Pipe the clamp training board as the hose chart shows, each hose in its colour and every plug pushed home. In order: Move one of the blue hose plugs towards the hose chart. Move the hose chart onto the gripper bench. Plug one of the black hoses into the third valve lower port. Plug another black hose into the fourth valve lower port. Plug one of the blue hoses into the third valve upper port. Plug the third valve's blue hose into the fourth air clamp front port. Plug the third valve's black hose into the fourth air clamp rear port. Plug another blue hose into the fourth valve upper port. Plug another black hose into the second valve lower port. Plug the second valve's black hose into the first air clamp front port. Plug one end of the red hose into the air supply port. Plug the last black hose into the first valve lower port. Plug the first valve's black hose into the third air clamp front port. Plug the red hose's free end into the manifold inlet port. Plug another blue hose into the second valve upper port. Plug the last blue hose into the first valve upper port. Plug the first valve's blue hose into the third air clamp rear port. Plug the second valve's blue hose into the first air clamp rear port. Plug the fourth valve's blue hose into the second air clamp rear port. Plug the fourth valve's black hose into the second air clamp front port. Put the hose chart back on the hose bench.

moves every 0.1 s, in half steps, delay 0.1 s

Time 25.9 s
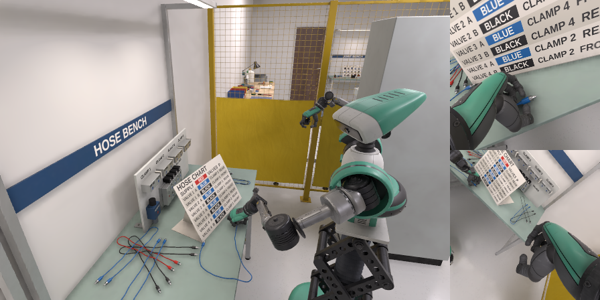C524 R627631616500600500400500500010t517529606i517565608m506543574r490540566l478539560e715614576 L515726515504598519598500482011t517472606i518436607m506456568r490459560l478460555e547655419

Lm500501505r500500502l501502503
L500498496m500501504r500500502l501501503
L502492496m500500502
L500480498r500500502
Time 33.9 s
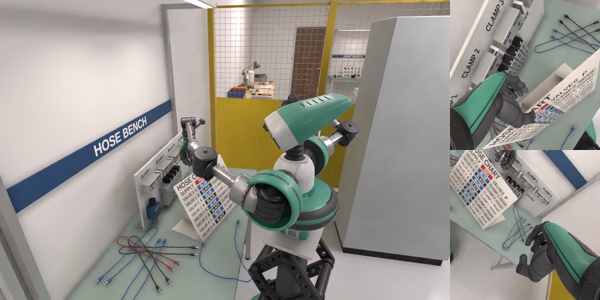C524 R570631600500600500401500512010t517529606i517565608m506543574r490540566l478539560e652613550 L461650548543587475565451442044t515483624i521424625m504424625r488424622l472421609e480611465

Lt500499500i500501500m500501500
Lt500492499i500505499m500502499
L504508496t500504500i500498500m500499500
L510524490
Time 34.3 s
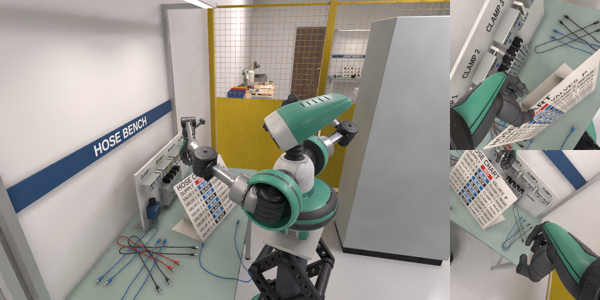C524 R570631600500600500401500512010t517529606i517565608m506543574r490540566l478539560e652613550 L462651548542587475565451442035t515477624i521428625m504426625r488424622l472422609e480612464

L516542484500498500500t500505501
L524554482
L528560484
L530558484e478522472
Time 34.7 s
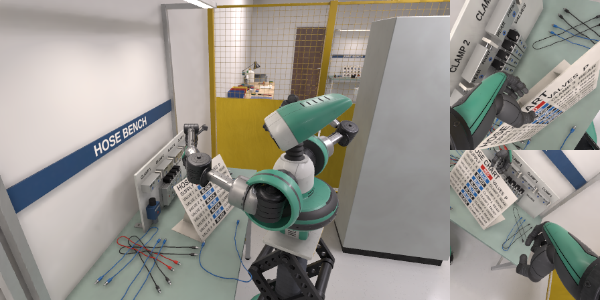C524 R569631600500600500401500512010t517529606i517565608m506543574r490540566l478539560e652613550 L466661545542587475566451443042t515482625i521425625m504425625r488424622l472422609e474617458

L526550486
L520536488
L512522492
hold
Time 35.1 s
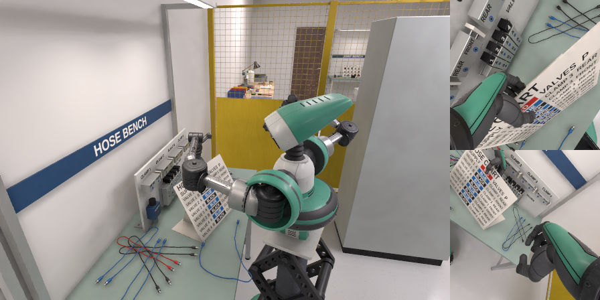C524 R570631600500600500401500512010t517529606i517565608m506543574r490540566l478539560e652613550 L470669543542587475566451443042t515482625i521425625m504425625r488424622l472422609e471620454

hold
hold
L500500500t500494500i500505500m500505500r500505500l500504500
hold
L500500500t500494500i500505500m500505500r500505500l500504500
